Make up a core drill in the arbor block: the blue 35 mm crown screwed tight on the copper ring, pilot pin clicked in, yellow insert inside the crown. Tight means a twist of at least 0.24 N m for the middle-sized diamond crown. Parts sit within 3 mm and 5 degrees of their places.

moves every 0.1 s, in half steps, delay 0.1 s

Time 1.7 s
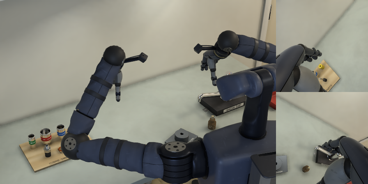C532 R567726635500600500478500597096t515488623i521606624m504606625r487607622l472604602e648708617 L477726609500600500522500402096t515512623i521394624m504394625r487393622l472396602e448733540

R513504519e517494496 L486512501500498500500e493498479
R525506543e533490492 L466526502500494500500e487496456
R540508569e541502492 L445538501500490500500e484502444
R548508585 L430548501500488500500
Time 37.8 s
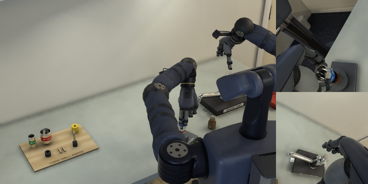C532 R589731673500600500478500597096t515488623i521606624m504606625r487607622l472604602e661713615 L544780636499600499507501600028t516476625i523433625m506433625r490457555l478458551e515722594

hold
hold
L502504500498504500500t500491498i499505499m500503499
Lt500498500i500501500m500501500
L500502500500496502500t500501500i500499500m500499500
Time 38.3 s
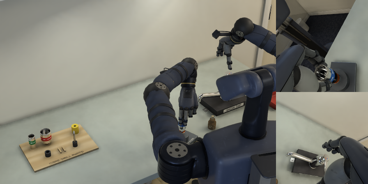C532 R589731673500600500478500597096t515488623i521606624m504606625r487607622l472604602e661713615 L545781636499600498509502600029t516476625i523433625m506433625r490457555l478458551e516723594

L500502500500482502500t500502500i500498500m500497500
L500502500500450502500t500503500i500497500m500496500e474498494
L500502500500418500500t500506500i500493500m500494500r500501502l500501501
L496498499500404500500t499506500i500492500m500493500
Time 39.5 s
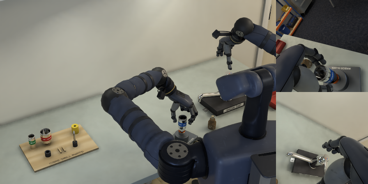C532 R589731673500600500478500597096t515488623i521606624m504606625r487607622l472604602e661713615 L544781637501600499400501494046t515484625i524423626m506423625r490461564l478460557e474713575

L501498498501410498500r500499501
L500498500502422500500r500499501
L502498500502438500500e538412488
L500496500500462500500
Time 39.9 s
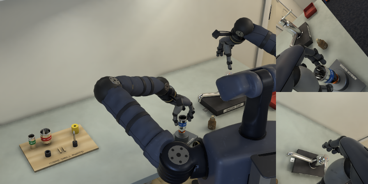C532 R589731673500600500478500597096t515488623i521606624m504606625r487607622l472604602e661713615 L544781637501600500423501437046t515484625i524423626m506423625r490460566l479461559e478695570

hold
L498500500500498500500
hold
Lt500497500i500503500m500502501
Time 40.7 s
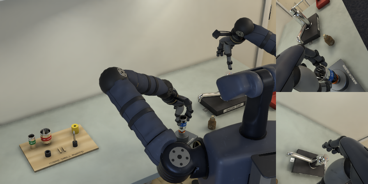C532 R589731673500600500478500597096t515488623i521606624m504606625r487607622l472604602e661713615 L544780636502600500428501431030t515476625i524433626m506432626r490460566l479460559e476696570

L498500500500538500500t500491497i499504498m500504498r500500499
L500500500500562500500t500487496i499508498m500507497r500500497l500500497
L498500500500576498500t500484496i499508498m500508497e491590523
L498500500500586498500r500500497
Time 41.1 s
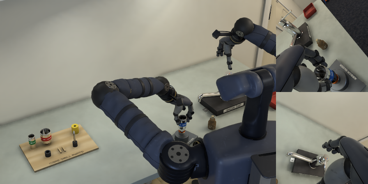C532 R589731673500600500478500598096t515488623i521606624m504606625r487607622l472604602e661713615 L544781636501600499409501459028t516475624i524433625m506432625r490460564l479460557e471713572

L500500500500594500500r500500497l501499498
L502500500500596500500i499509498l501499498e560540553
L502502500500596500500t499485496r500500497l501499498
L502502500500596500500l500500498e588514555
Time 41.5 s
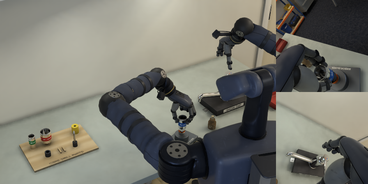C532 R589731673500600500478500598096t515488623i521606624m504606625r487607622l472604602e661713615 L544781636501600498404502527028t516475624i524433625m507432625r490460561l479459555e482723582

L502500500500596502500i498508498r500499497l500500498
L502500501500596502500
L502502501500596502500r500499498l500499498e602496537
L502500500500596502500
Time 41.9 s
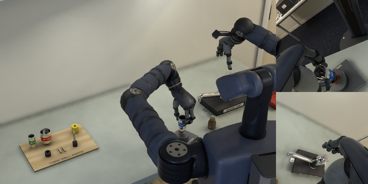C532 R589731673500600500478500597096t515488623i521606624m504606625r487607622l472604602e661713615 L544781636501600498444503583028t516475624i524433625m507432625r490459558l479459552e502725592

L502500500501590504500
L502500500501574504500i499508498r499499499e556488509
L502500500501552504500
L502500500500526502500
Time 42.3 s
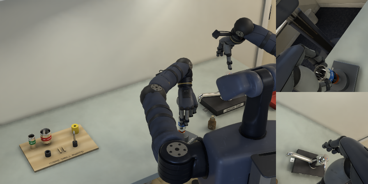C532 R589731673500600500478500597096t515488623i521606624m504606625r487607622l472604602e661713615 L544781636500600498501502600028t516476624i524433625m507433625r490458556l478458551e514723594

hold
hold
L502500500503504503500t499487497i499506498m500505498r500499499
Lt499495499i500503499m500502499r500499500e501490498
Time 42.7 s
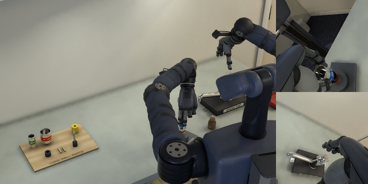C532 R589731673500600500478500597096t515488623i521606624m504606625r487607622l472604602e661713615 L544781636499600498508502600028t516476624i524433625m507433625r490458556l478458551e515723594

L500500498500496502500t500501500i500499500m500499500r500501500
L500498498500482500500t500502500i500498500m500498500r500501500
L500498500500450500500t500502500i500497500m500497500
L500500500500418500500t500503500i500496500m500496500e446502489
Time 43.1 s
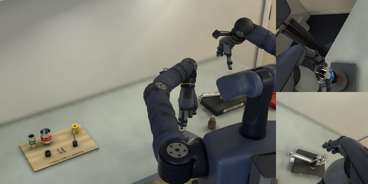C532 R589731673500600500478500598096t515488623i521606624m504606625r487607622l472604602e661713615 L544781636499600498503502600032t516478625i524432625m507431625r490459556l478458551e514722594

L498500500502404500500t500507500i500492500m500493500r500501502l500501503
L498498500502402500500t499505500m500494500r500501506e409490473
L498498500500402498500r500500505l501503504
L498498500500402498500t499500500r500500503l501501504
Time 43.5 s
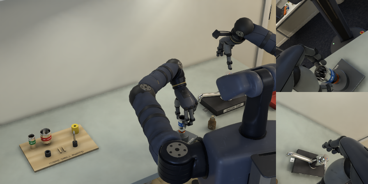C532 R589731673500600500478500597096t515488623i521606624m504606625r487607622l472604602e661713615 L544781636499600498435501576046t516484625i524424625m507424625r490460560l478460554e495722589

L500498500500400500500r500500502l500500503e408480451
L500498498502400500500r500500502l500500503
L498498499502402500500r500500502e426462444
L498498499501402498500r500500502
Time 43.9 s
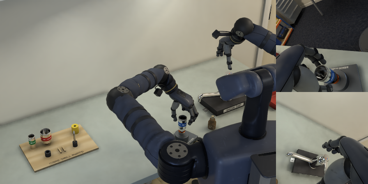C532 R589731673500600500478500597096t515488623i521606624m504606625r487607622l472604602e661713615 L544781636500600498401500512046t515484625i524423625m507423625r490459563l478461558e477716578

L498498499501402498500r500500502l500500501e466430453
L500500498502406500500r500500502
L502498500502422500500
L502498500502440500500e539416490
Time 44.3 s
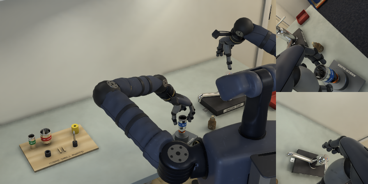C532 R588731673500600500478500597096t515488623i521606624m504606625r487607622l472604602e661713615 L544781636501600499413500451046t515484625i524423625m507423625r490460566l478461559e474704571

L500500500502464500500
hold
hold
hold
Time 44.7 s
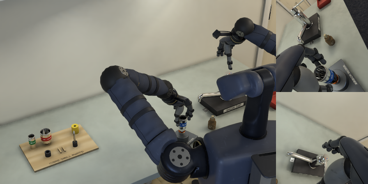C532 R589731673500600500478500597096t515488623i521606624m504606625r487607622l472604602e661713615 L544781636502600500430502428046t515484625i524423625m507423625r490460566l478461559e480691570

L500500498500504500500t500496500i500503500m500503500
L501500498500508500500t500488500i500511500m500512500e479526499
L500500500500512500500t500488500i500512500m500512500e469544499
L498500500500522500500m500507500
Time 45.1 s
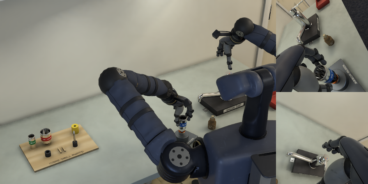C532 R589731673500600500478500597096t515488623i521606624m504606625r487607622l472604602e661713615 L544781636502600500427502431032t515477625i524430625m507430625r490460566l478461559e476696570

L498500500498544500500t500496499i499499500m499501499r500500499
L500502500498564500500t500490497i499501499m499503498r500500497l501499498
L498502500500578500500t500486496i499504498m500506497e497584523
L500500502500588500500r500500497l501499497
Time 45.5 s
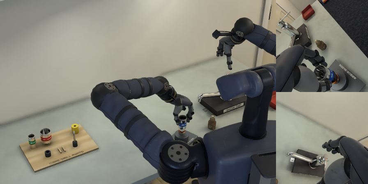C532 R589731673500600500478500597096t515488623i521606624m504606625r487607622l472604602e661713615 L544781636501600499408501462029t516475624i524431625m506431625r490460564l479460558e471714573

L502500501500594500500t499487496i499508498m500509497r500500497e547550548
L502500500500596498500t499487497r500500497l500500498
L502500500500596500500r500500497l500500498e578526557
L502500500500596500500t499486497m500508498l500500498
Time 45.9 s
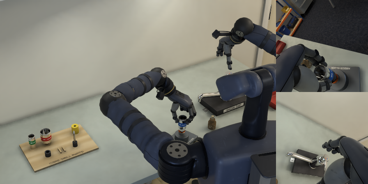C532 R589731673500600500478500598096t515488623i521606624m504606625r487607622l472604602e661713615 L544781636501600498405502530028t516474624i524432625m506431625r490460561l479460555e483723583

L502500500500596502500r500499497l500499498e597504550
L502500500500596502500
L502500500500596502500t499485496i499506499r500499498l500499498e599492535
L502500500500596502500
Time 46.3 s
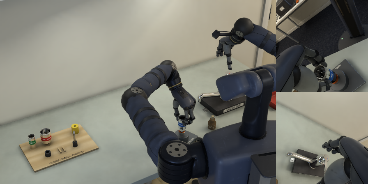C532 R589731673500600500478500598096t515488623i521606624m504606625r487607622l472604602e661713615 L544781636501600498447502585028t515475624i523433625m506432625r490459558l478459553e503724592

L502500500501588504500
L502500500501570504500i500505499r499499499l500500499e554490509
L501500498501546504500
hold
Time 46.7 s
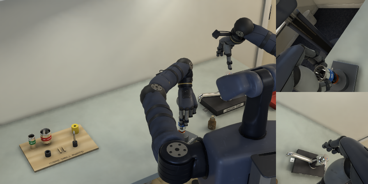C532 R589731673500600500478500597096t515488623i521606624m504606625r487607622l472604602e661713615 L544781636500600498498502600028t515476624i524433625m506432625r490458557l478458551e513723594

L502500500500506502500
hold
hold
L502500500502502501500t499492498i499502499m500503499
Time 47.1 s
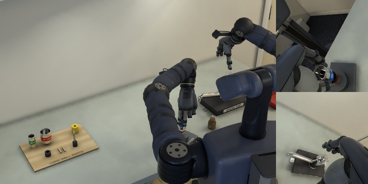C532 R589731673500600500478500597096t515488623i521606624m504606625r487607622l472604602e661713615 L544781636500600498508502600028t515476624i524433625m506433625r489458556l478458551e515723594

L502500500502504501500t499500500i500501500m500501500
L502498500500496502500t500501500i500499500m500498500
L502498500500482502500t500502500i500497500m500497500
L500500500500450502500t500503500i500496500m500496500e474496494
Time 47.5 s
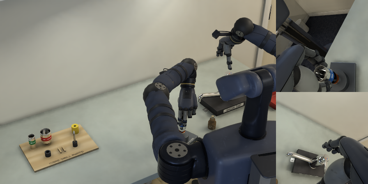C532 R589731673500600500478500597096t515488623i521606624m504606625r487607622l472604602e661713615 L544781636499600498506502600032t516478625i524432625m506431625r489458556l478458551e514723594

L498500500502420501500t500507500i500492500m500492500r500501502l500501501
L496500501502404501500t499506500i500493500r501503503l501503503
L496500501500402500500t500503500r500501506l501502505e411498473
L498498500500402498500i500498500r500500504l501501503
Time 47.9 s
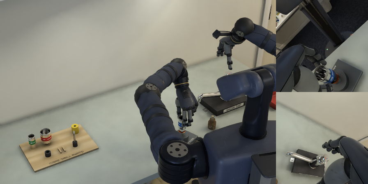C532 R589731673500600500478500597096t515488623i521606624m504606625r487607622l472604602e661713615 L544781636499600498449501586046t515484625i524424625m506423625r490460559l478461553e500723591

L500498500500400500500t500499500r500500503l500500502e403484456
L500500500500400500500r500500502l500500502
L500498500502400500500r500500502e414472445
L500498498502402500500r500500502l501500502
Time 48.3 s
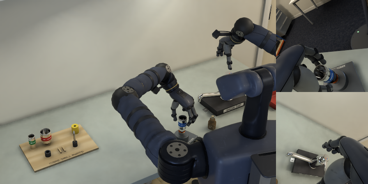C532 R589731673500600500478500597096t515488623i521606624m504606625r487607622l472604602e661713615 L544781636500600498405501530046t515484625i524423625m506423625r490460563l478461557e480719581

L500498498501402498500r500500502l501500502e443448446
L500498500501404498500r500500502
L500498500502408500500l500500501
L502498500502422500500l500500501
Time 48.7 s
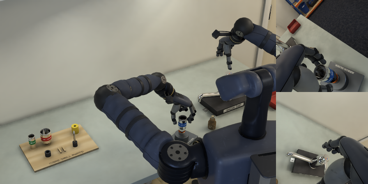C532 R589731673500600500478500597096t515488623i521606624m504606625r487607622l472604602e661713615 L544781636501600498405501468046t515484625i524423625m506423625r490460565l479461559e473710573

L502498500502440500500e538410488
L500498498502464500500
L500500498500486500500e514476499
L498500500
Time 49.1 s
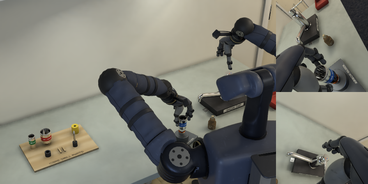C532 R589731673500600500478500597096t515488623i521606624m504606625r487607622l472604602e661713615 L544781636502600500430502429046t515484625i524423625m506423625r490460566l479461560e479692570

hold
Lt500497500i500502500m500503500
L502500500500502500500t500489500i500510500m500511500
L502500500500506500500t500488500i500511500m500512500e485520499
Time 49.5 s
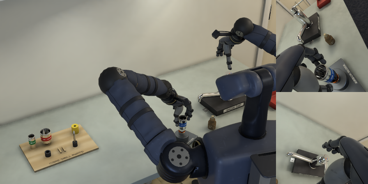C532 R589731673500600500478500597096t515488623i521606624m504606625r487607622l472604602e661713615 L544781636502600500430501429043t515482625i524425625m506425625r490460566l479461560e478693570

L500500500500512500500t500489500i500511500m500511500e473540498
L498500500500518500500t500497499i499499500m500500499
L498502500500538500500t500491497i499500499m500502498r500500497l500499498
L500502498500560500500t500486495i499503498m500505497l501500497
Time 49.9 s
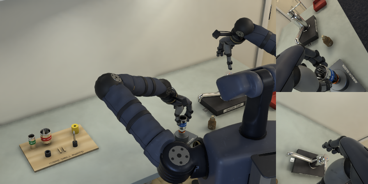C532 R589731673500600500478500597096t515488623i521606624m504606625r487607622l472604602e661713615 L544781636502600500422501438030t516476625i524431626m506431626r490460566l479461560e472704570

L498500500500576500500i499505499r500500497l501500497e491590521
L500500500500588500500t499487497i499507499m500508498r500500497l501499497
L502500500500594500500r500500497l501500498e542552545
L502500500500596500500i499508498r500500497l500500498
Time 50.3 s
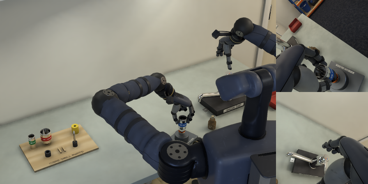C532 R589731673500600500478500598096t515488623i521606624m504606625r487607622l472604602e661713615 L544781636501600499400501491028t516474624i523431625m506431625r490460561l479460555e475720577

L500500500500596500500m500508497r500500497l500500498e575524556
L500500500500596500500
L500500500500596502500i500506499r500499498l500499498
L500502498500596502500e597502544
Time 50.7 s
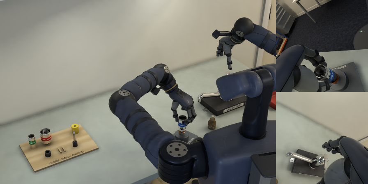C532 R589731673500600500478500598096t515488623i521606624m504606625r487607622l472604602e661713615 L544781637501600498419502559028t516475624i523432625m506432625r490460558l479460553e492725588

L500502498500596502500
L500500498500596502500t500486497i499505499m500507498r500499499l500499499e591490527
L500500498500590502500
L500500498501572504500
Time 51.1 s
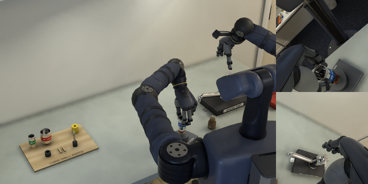C532 R589731673500600500478500597096t515488623i521606624m504606625r487607622l472604602e661713615 L544781637501600498477502597028t515475624i524432625m506432625r490459557l478459552e510724594

L498500499501550504500r499499499e534488506
L498500499501526504500
hold
hold
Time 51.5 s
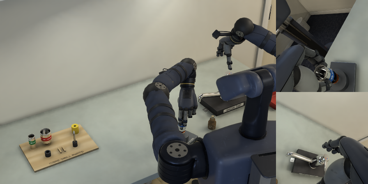C532 R589731673500600500478500598096t515488623i521606624m504606625r487607622l472604602e661713615 L544781637499600499507501600028t515475624i524433625m506432625r490458556l478459551e515722594

hold
L498500499500502500500t500491498i500503499m500504499
L498500499500504500500t500498500i500501500m500501500
L500500498500496502500t500501500i500499500m500499500
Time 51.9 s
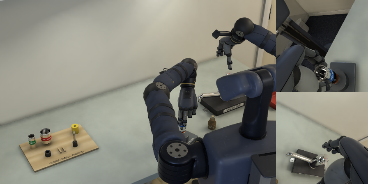C532 R589731673500600500478500598096t515488623i521606624m504606625r487607622l472604602e661713615 L544781636499600498509502600029t515476625i524432625m506432625r490458556l478458551e515722594

L500502498500482502500t500502500i500497500m500497500
L500502500500450500500t500503500i500496500m500496500
L498500500502418500500t500505500i500493500m500493500r500501501l500501501e444498491
L496500501502404500500t500506500i500493500m500493500r501503503l500501504
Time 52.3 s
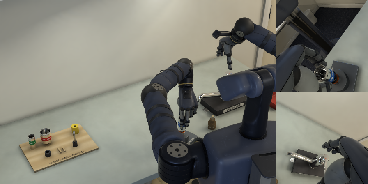C532 R589731673500600500478500597096t515488623i521606624m504606625r487607622l472604602e661713615 L544781636499600498474501597038t515480625i524428625m506427625r490458556l478459551e509723593

L496498499500402500500t500504500r500501506l500501503
L498498499500402498500r500501504l501501506e403494464
L500498500500402500500r500500503l501501504
L500498500500400500500r500500502l501501504e407478449
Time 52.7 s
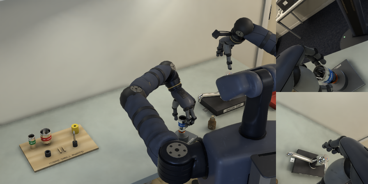C532 R589731673500600500478500597096t515488623i521606624m504606625r487607622l472604602e661713615 L543781636499600498417501555047t515484625i524423625m506422625r490460562l479461558e489722586

L500498500501400498500t500499500r500500502
L500498498501402498500r500500502e426462444
L500498498502402500500r500500502
L500498500502404500500r500500502
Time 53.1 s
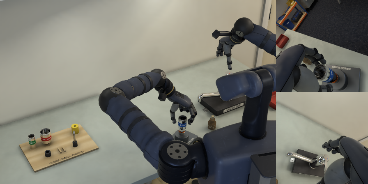C532 R589731673500600500478500597096t515488623i521606624m504606625r487607622l472604602e661713615 L543781636500600498401500485046t515484625i524423625m506422625r490460565l479461560e474714575

L502498500502410500500e496412466
L502498500502422500500
L502498500502438500500e538412488
L501498498502464500500
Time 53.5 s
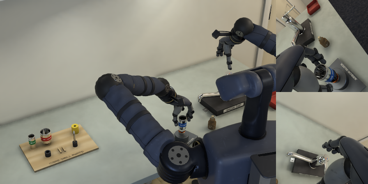C532 R589731673500600500478500597096t515488623i521606624m504606625r487607622l472604602e661713615 L544781636501600499423501437046t515484625i524423625m506422625r490460566l479461560e475699571

L500500498500486500500
L498500500
L498500500500500500500
Lt500497500i500502500m500503500
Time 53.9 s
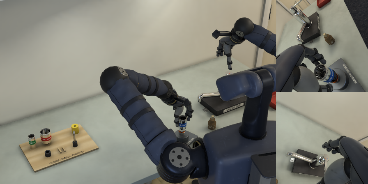C532 R589731673500600500478500598096t515488623i521606624m504606625r487607622l472604602e661713615 L544781636502600500430501428046t515483625i524423625m506422625r490460566l479461560e479692570

L502500500500502500500t500489500i500511500m500511500e490514500
L502500500500506500500t500487500i500512500m500512500e479524499
L498500500500512500500t500489500i500511500m500511500e471538499
L498500500500518500500t500496499i499500500m500501499
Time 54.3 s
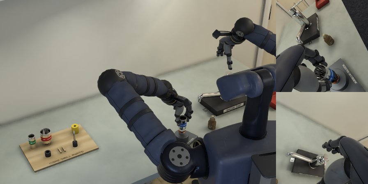C532 R589731673500600500478500597096t515488623i521606624m504606625r487607622l472604602e661713615 L544781636502600500428501431030t515476625i524432626m506431626r490460566l479461560e477694570

L498502500500538500500t500491497i499501499m500503498r500500498l500500498
L500502498500562500500t500486495i499505498m500505497r500500497l501500497
L500500500500576498500r500500497e490588519
L500500500500586498500t499486496i499509498m500509497r500500497l501500497
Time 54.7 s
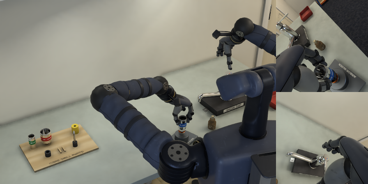C532 R589731673500600500478500598096t515488623i521606624m504606625r487607622l472604602e661713615 L544781636501600499406501466028t516474624i524431625m506431625r490460563l479461557e471714572

L500500500500594500500r500500497e542552545
L500500500500596500500r500500497l500500498
L500500500500596500500i499508498r500500497l500500498
L500500500500596500500e585516551
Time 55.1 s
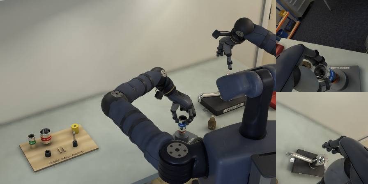C532 R589731673500600500478500598096t515488623i521606624m504606625r487607622l472604602e661713615 L544781637501600498406502535028t516474624i524432625m506431625r490460560l479461554e482724582

L500500498500596502500r500499498l500499498
L500500498501596504500
L500500498500596502500e597492536
L500500498500596502500r499499499l500499499
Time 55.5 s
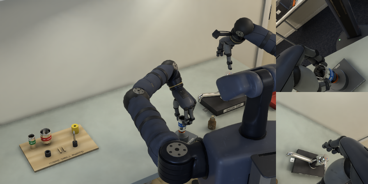C532 R589731673500600500478500598096t515488623i521606624m504606625r487607622l472604602e661713615 L544781637501600498452502588028t515475624i524432625m506432625r490460558l479460552e502725592

L500498498500590502500
L500498498500572502500
L500498498500550502500i499506499m500507498r500499499l500499499e534484506
L498498499500526502500
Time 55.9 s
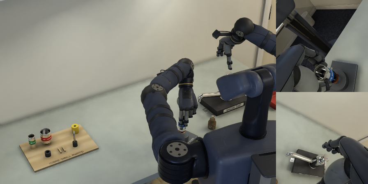C532 R589731673500600500478500597096t515488623i521606624m504606625r487607622l472604602e661713615 L544781637499600499504501600028t515475624i524433625m506432625r490459557l478459551e514723594

hold
Lr500498499
hold
Lt500491498i500504499m500505498r500499500
L500498500500504500500t500498500i500501500m500501500r500501500
